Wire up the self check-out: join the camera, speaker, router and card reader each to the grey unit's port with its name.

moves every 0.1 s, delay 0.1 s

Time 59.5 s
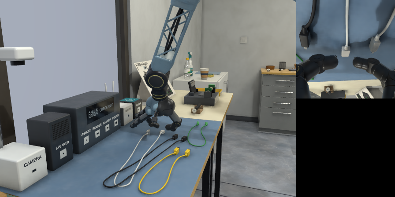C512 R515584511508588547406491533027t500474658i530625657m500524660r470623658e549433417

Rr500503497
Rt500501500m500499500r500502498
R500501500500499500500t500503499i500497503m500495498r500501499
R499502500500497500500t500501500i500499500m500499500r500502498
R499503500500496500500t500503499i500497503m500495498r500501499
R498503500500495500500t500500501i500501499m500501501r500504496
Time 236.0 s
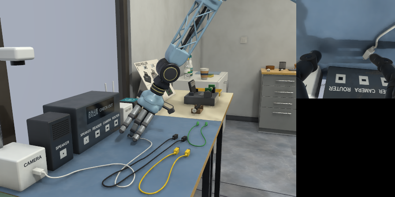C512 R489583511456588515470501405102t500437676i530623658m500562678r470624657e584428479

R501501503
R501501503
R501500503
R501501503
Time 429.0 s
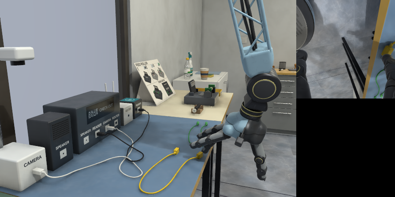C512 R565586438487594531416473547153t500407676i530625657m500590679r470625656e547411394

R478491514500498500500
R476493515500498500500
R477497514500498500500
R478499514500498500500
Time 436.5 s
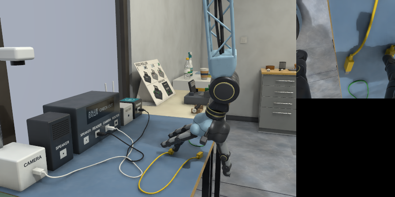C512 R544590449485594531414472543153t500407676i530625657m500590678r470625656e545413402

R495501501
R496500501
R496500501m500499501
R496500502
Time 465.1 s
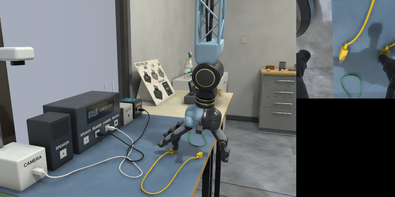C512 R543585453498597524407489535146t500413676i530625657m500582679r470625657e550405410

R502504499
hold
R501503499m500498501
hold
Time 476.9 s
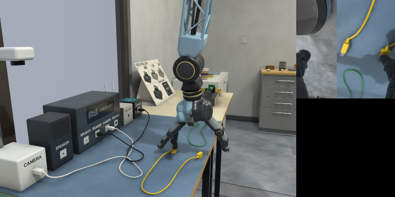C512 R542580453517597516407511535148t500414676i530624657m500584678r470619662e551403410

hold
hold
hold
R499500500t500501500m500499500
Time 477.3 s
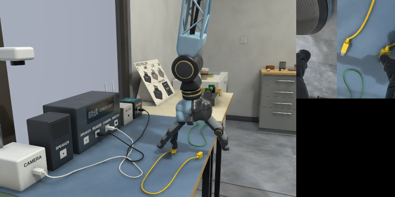C512 R543580453517597516407511535148t500414676i530624657m500584678r470619662e552403410

Rt500505500m500496500
R499500500
Rm500496500
Rt500502499m500496499
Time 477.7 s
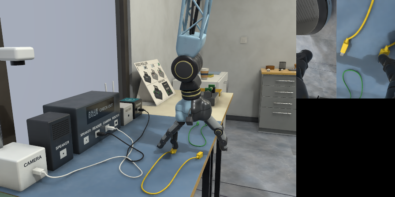C512 R542580453517597516407511535139t500418676i530624657m500581679r470619662e552403410

Rt500499500m500501500
Rt500500501i500497503m500498500r500504496
Rt500500499i500501500m500499500r500506495
Rt500501500i500501500m500498500
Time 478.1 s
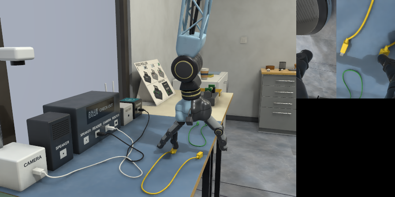C512 R542580453517597516407511535137t500418677i530624658m500578678r470619662e552403410

Rt500502500i500497502m500498501r500504497
Rt500501500i500499500m500500499r500503497
R498500501t500502500i500499500m500497500r500500499
R496499501i500498502r500498501
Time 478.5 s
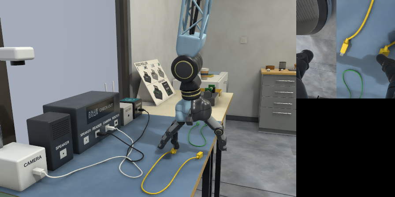C512 R542580453517597516407511535134t500420676i530622659m500576678r470623658e552403410

R496499501i500502499m500501500r500501499
hold
R499500500t500499500
hold
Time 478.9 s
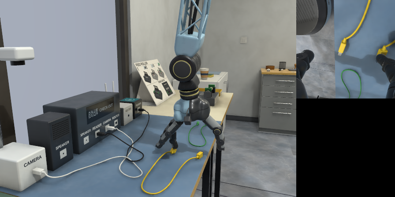C512 R541579454517597516407511535132t500421676i530624657m500577678r470624657e551403410

hold
hold
R497500502t500503500m500498500
R494500503t500506500m500495500
R494499503
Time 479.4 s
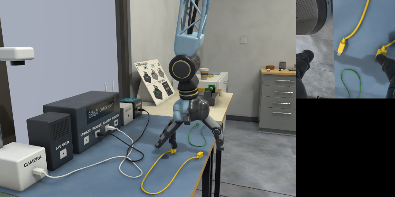C512 R540579454517597516407511535129t500423676i530625657m500575678r470624657e551404410

Rm500496500
R500500500
Rt500499500i500499501m500497501r500499501
Rt500499500i500497502m500496501r500496504
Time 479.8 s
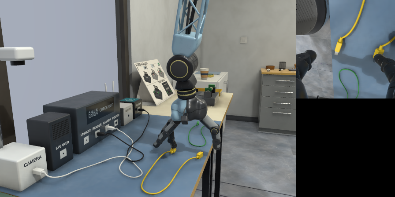C512 R539579454517597516407511535122t500426676i530624657m500571678r470624657e551404410

Rt500501500i500500499m500500499r500501500
Rt500501500i500500499m500498500r500499501
Rt500502500i500498502m500498500r500499501
R497500501t500503499i500502499m500498500r500501498
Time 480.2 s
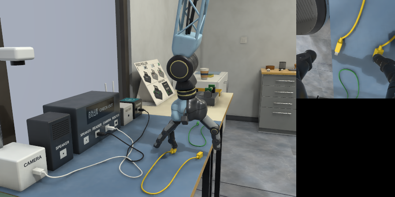C512 R539579454517597516407511535119t500426677i530623658m500569678r470622660e551404410

R494500502t500505500m500496500
R495500502
Rt500503500
Rt500503500
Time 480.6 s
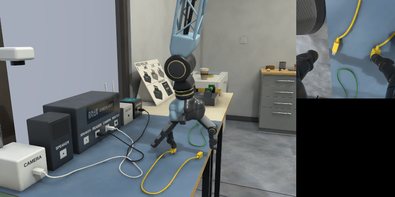C512 R537579455517597516407511535111t500431676i530625657m500565678r470619662e551404410

R500500500t500500499i500499501m500497500r500504496
Rt500499500i500499500m500501500r500505495
R498500501t500502500m500497500
R494501501t500505500m500496500
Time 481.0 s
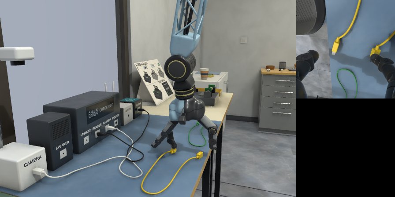C512 R537579455517597516407511535110t500431676i530623659m500564678r470619662e551404410

R494501501i500503497
Rt500504500m500497500
Rt500503500m500498500
Rt500503500
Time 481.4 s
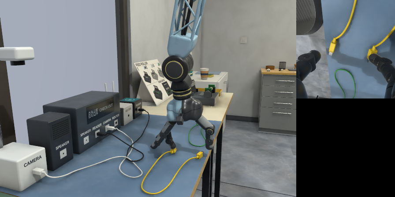C512 R536580455517597516407511535101t500436676i530620661m500560678r470619662e550405410

Rt500499500m500498500
Rt500499500m500500499
Rt500499500m500499500
R499500501t500503500i500503497m500497500r500504496
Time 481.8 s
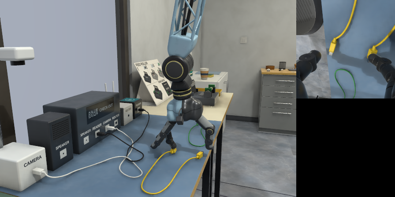C512 R536580455517597516407511535100t500436676i530620661m500559678r470619662e550405410

R496500501t500504500i500505496m500496500r500506495
R495501502t500506500m500495500
R496501501
Rr500503497
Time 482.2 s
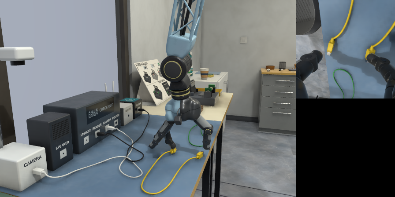C512 R534580456517597516407511535092t500440676i530622659m500555678r470623659e550406410

Rt500502500
Rt500502500
Rt500499500m500498500
R498500501t500501500i500499500m500496500r500501499
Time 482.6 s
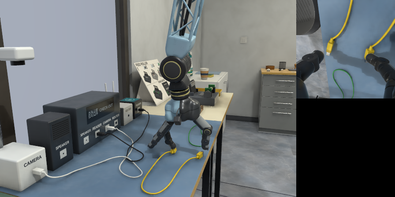C512 R534580456517597516407511535088t500442676i530623659m500554678r470621660e550406410

R495500502t500502500i500502498r500503497
R495501503t500505500m500496500
hold
Rt500505500
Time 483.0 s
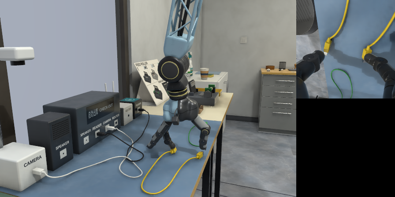C512 R533580456518597516407511535081t500445676i530622660m500549678r470621661e549407411

Rt500501500
Rt500501500i500501499m500496500r500502498
Rt500502500i500502498m500499500r500504496
Rm500497500r500504496
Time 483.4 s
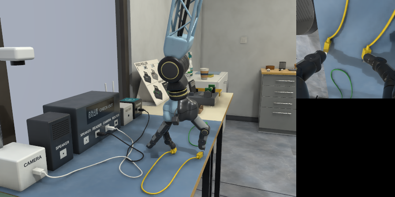C512 R533580456517597516407511535077t500447676i530621660m500547678r470620661e549407411

Ri500504496m500501500
R498500500t500502500i500504497m500497497
R495502500t500505497m500498497
R495503500t500502500i500501499m500496500r500504497
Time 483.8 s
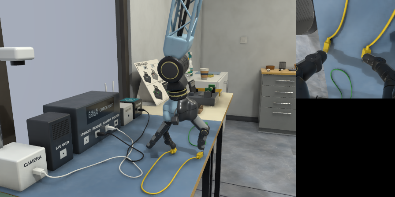C512 R532580456517597516407511535072t500450676i530623658m500545676r470620662e549407410

R497503500i500501499m500500499r500505495
Rt500501499i500501499m500501500
Rt500503499i500498501m500498499r500501499
Ri500495504r500496503
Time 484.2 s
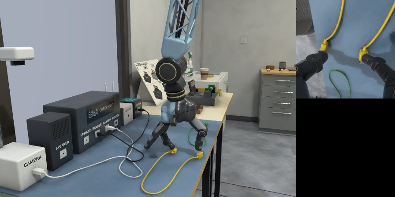C512 R531581456517597516407511535069t500452675i530624658m500544675r470624657e549408410

Rt500501498i500501499m500500499r500501499
Rm500500498
R498502501501500501500t500503493m500498494
R496504502t500501500i500499501m500498500r500499501
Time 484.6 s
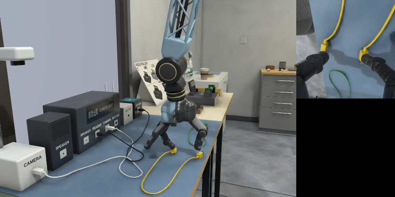C512 R531581457517597516407510535065t500454672i530624657m500542673r470624657e548408410

R497504502t500500499i500501499m500500499r500501500
R499502501500500501500t500501499i500501500m500500499
Rt500502499i500498502m500498498r500498502
R500500500i500495504r500495504
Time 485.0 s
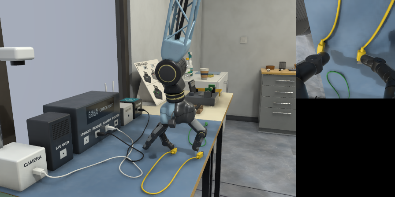C512 R530582457516597517407509535061t500456670i530624657m500540671r470624657e548409411

Rt500501499i500493505m500498499r500495504
Ri500502498m500501500r500502498
Rt500499498m500502499
Rt500500498
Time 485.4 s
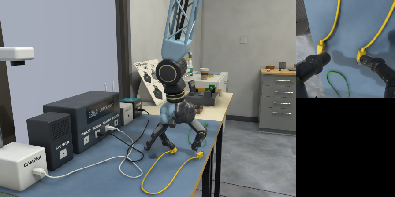C512 R530582457516597517407509535060t500457669i530622659m500540670r470623659e548409411

hold
Rt500500499i500501499r500501499
hold
Rt500500498m500499498
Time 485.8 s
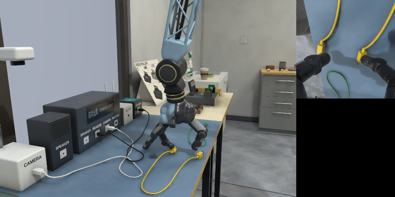C512 R530582457516597517407509535061t500457668i530624657m500541670r470624657e548409411

R500502501500500501500t500503497m500499500
R499505502t500501500i500497503m500497500r500497503
R499505502501500501500t500501498i500501500m500498497r500501500
Rt500500501i500499501m500498499r500499501
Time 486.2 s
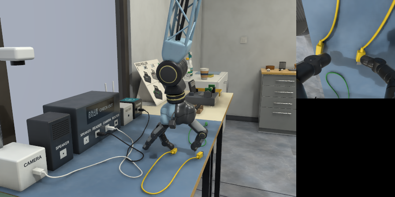C512 R529584458515597517407508535056t500459666i530623658m500538668r470624658e547410411

Ri500497503m500499500r500497503
Rt500501500i500495504m500499500
Rt500501500i500495504r500499501
R500501501i500497502r500499500
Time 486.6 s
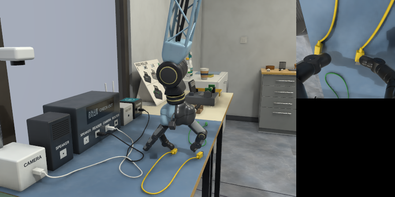C512 R529584458514597517407508535054t500460666i530620661m500537667r470621661e547410411

R498503502500500501500t500500499i500497502m500499499r500499501
R497504502500500502500i500497502
R498503501t500500499r500497502
R499502500t500501499m500501500r500499501
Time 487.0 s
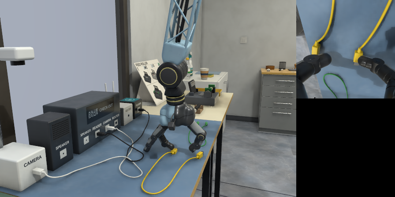C512 R529585458513598518407506535051t500460665i530616664m500534665r470619662e547410412

hold
Rm500502500r500499501
R500501500t500500499m500502499r500500499
Rt500500499
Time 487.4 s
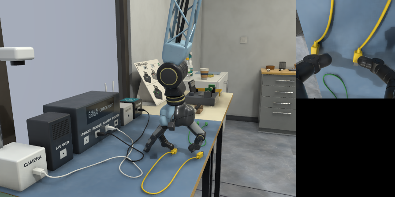C512 R528585458513598518407506535050t500461663i530616664m500534664r470618663e547411412

Rt500501499m500501499r500501499
Rt500501499r500498502
R499501500501500500500m500500499
R497502501504500501500
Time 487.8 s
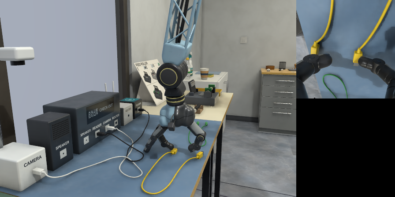C512 R528585458513598518407506535049t500462662i530616664m500535663r470617663e547411412

R496502502505500502500t500500499
R497501501
Rt500501499m500500499
Rr500500499
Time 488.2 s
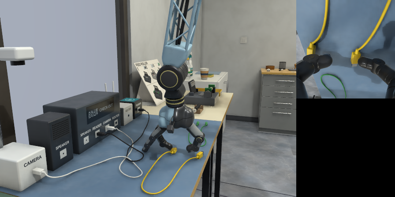C512 R527586459511597522406502535049t500462661i530616664m500534662r470616664e546412407

hold
Rt500501499r500500499
Rt500500498i500509493m500501499r500510492
Rt500503498m500497499
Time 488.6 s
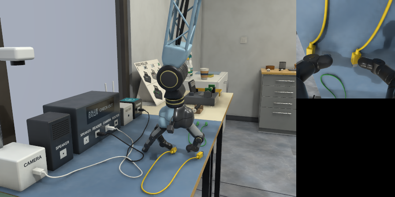C512 R527586459511597522406503535047t500463660i530617663m500534661r470617663e546412407

R499501500502500501500t500507498m500494499
R497502500508500503500t500510499m500491499
R496502499511500503500m500494499
Rm500495500
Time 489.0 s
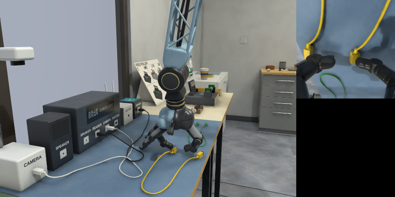C512 R526586459508595530407497535032t500471658i530624657m500527660r470625657e544415397

R499500500503500501500t500499500m500499500r500500501
Rt500499500i500496503m500499500r500496503
Ri500500499m500499500r500499500
Ri500501499
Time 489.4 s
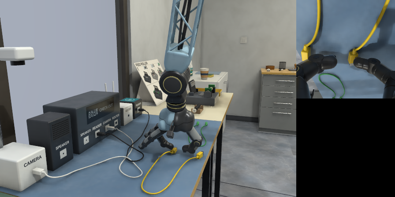C512 R526587459507594532407495535030t500472658i530622659m500525660r470620661e544416394

Rt500501499i500499501m500498499r500503498
Ri500502499m500499500r500506495
R499500500502500500500t500502499i500498502m500498499r500504497
R497500500508500501500t500502500i500501499m500498500r500503497e497513466
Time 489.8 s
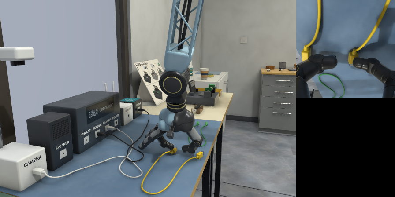C512 R526586459507594533407495535028t500473657i530624657m500523660r470624658e544417393

R496501499513501502500t500505501m500496501
R497501497511501502500i500502498m500496501
R498500499506500501500t500504500
Rt500500499i500501500m500499499
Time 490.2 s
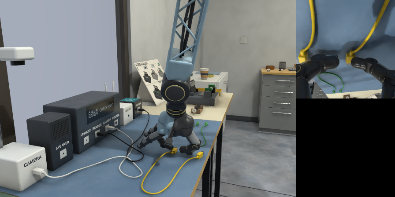C512 R524586459506589544407488535019t500477658i530624657m500519660r470622660e543424376

Rt500500499i500496503m500498499r500501499
Rt500501500i500499500m500499500r500503497
Rt500501500m500499500r500503497
Ri500502498m500498500r500502498
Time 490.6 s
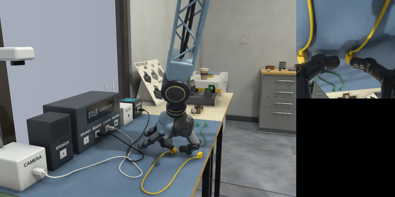C512 R524586459506589545407488535018t500477658i530619662m500518660r470621661e543424375

Rt500502500i500505496m500501500r500505496
hold
hold
Ri500504496
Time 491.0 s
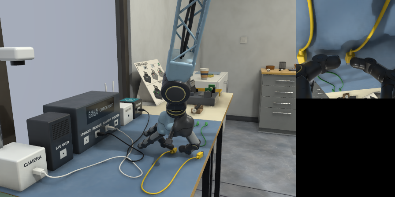C512 R524586459506589545407488535017t500479658i530622660m500518660r470622659e543424375

hold
hold
R500501500501500500500i500504496
R500502500503500499500i500503497
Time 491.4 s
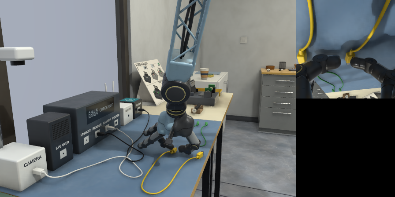C512 R524587459506589545407488535017t500479658i530621660m500519660r470623658e543425375

R500502500504501499500
R499502500505501499500
R498501500506500499500i500503497e501517475
R497501500506499499500m500500501
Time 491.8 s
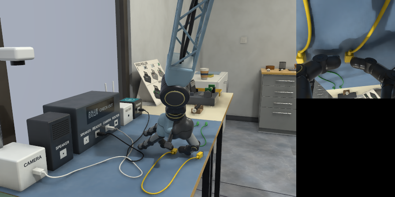C512 R524587459507586551407487535016t500479658i530620661m500518659r470623658e543431366

R496501501504500499500i500503497
R497502501i500503497
R497503502i500503497
Ri500506494m500502502
